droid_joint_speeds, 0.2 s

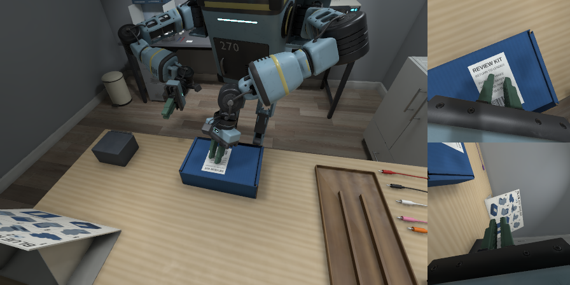R joints 101 34 -112 121 -14 -73 17, 548 -74 171, 95 26 -17, 17 4 99, 8. L joints 119 29 -120 91 85 -51 45, 586 147 92, 33 -12 -94, -34 -94 0, 20. Torso joints 471. Base. Camera 959 405 602, -59 -41 -70, -51 86 -7

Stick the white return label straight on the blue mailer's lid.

[0.01, 0.05, 0.00, 0.04, 0.00, 0.01, -0.01, 0.92, 0.12, 0.07, 0.03, 0.21, -0.02, -0.09, 0.12, 0.82, 0.000, 0.000, 0.000, 0.00]
